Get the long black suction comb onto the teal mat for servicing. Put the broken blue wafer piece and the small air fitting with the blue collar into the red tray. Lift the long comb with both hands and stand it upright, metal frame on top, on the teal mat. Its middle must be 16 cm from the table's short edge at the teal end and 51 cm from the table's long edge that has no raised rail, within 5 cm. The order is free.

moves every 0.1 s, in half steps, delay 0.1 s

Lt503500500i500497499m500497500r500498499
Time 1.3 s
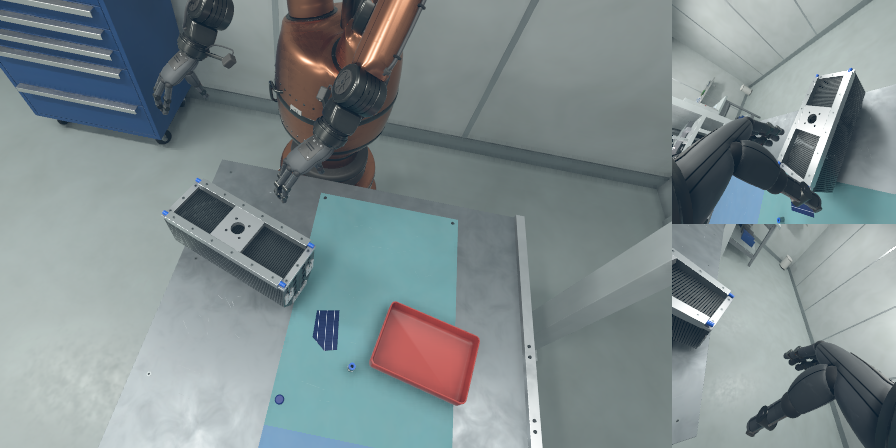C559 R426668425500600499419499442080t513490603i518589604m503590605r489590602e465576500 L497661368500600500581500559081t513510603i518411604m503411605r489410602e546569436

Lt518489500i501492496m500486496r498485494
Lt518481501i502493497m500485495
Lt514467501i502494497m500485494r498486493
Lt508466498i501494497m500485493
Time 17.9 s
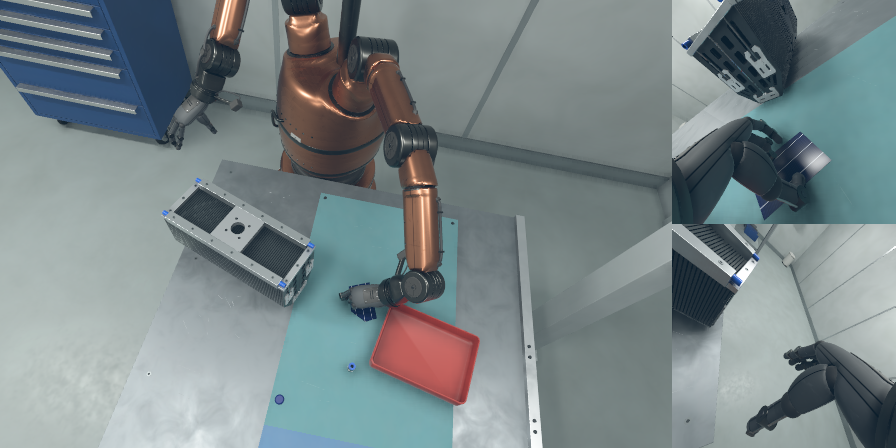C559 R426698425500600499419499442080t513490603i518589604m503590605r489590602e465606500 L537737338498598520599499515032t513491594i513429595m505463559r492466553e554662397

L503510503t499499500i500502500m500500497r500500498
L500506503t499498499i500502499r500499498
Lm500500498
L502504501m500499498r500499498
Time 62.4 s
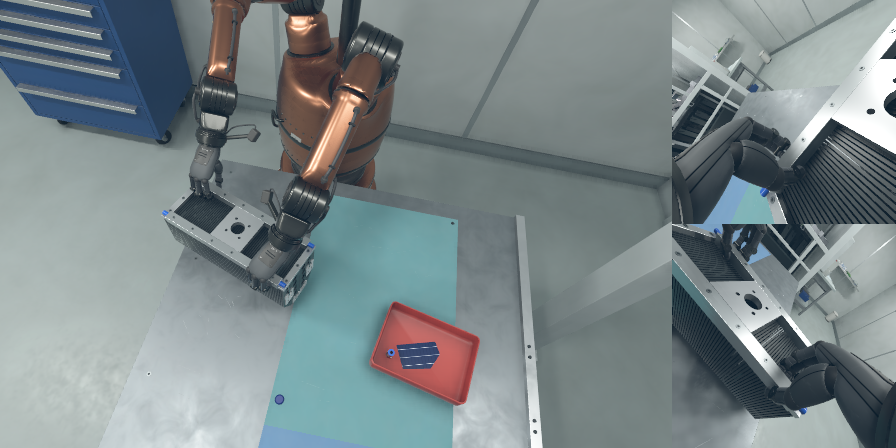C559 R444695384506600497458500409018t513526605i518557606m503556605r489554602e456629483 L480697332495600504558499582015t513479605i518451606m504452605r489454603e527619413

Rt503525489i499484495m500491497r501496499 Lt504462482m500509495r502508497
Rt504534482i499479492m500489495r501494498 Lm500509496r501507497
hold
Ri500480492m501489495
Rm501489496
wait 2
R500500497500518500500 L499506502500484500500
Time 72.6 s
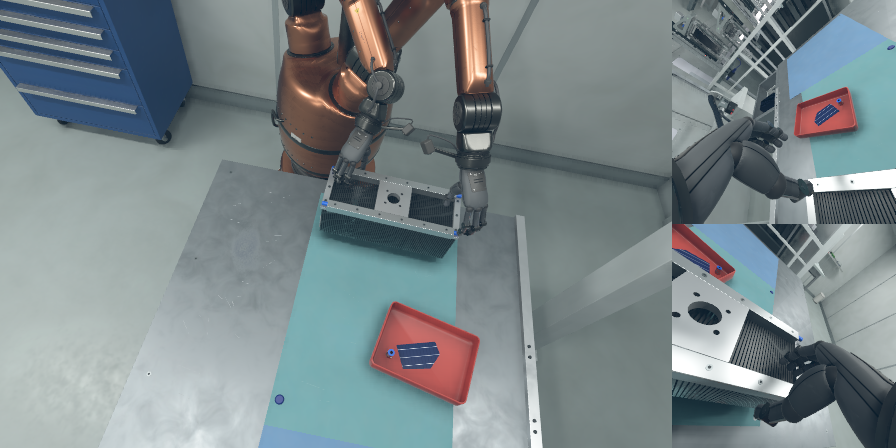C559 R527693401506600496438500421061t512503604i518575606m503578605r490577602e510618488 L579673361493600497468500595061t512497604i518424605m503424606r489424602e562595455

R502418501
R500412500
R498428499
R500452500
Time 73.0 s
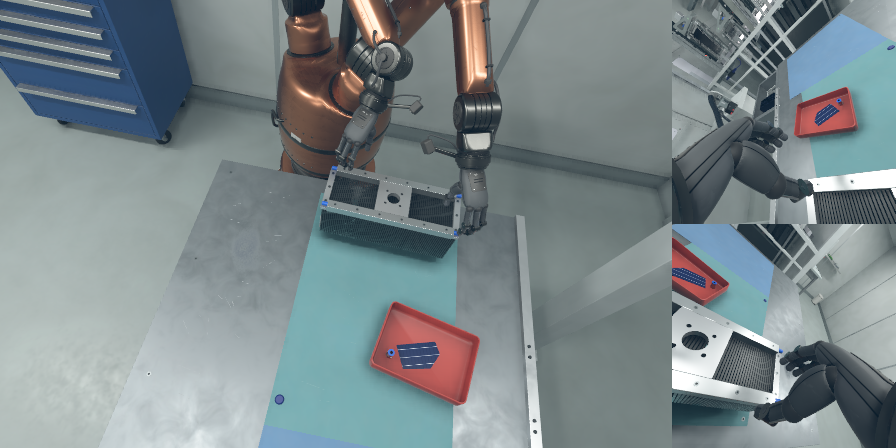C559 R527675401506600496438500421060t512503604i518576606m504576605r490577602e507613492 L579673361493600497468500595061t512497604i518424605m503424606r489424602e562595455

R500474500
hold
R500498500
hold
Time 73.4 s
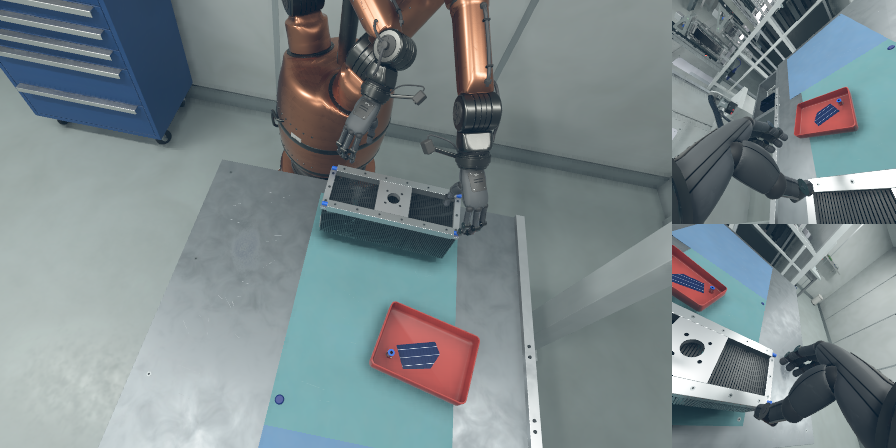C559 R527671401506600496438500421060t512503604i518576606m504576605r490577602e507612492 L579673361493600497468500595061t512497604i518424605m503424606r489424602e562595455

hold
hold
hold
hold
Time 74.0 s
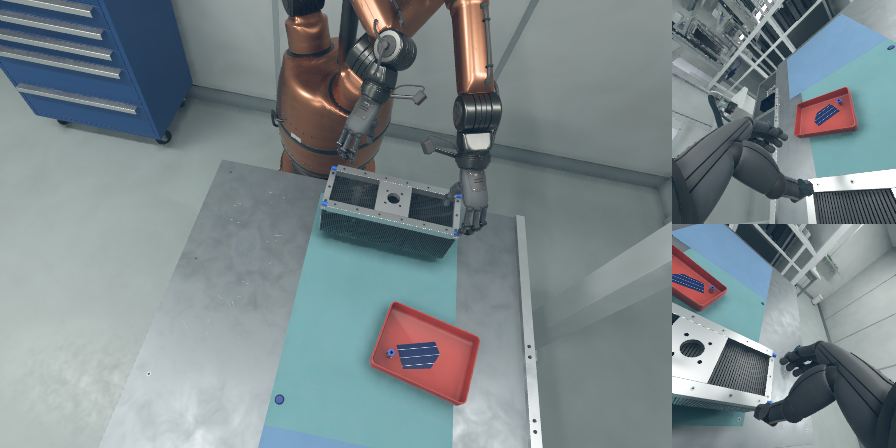C559 R527671401506600496438500421060t512503604i518576606m504576605r490577602e507612492 L579673361493600497468500595061t512497604i518424605m503424606r489424602e562595455

done
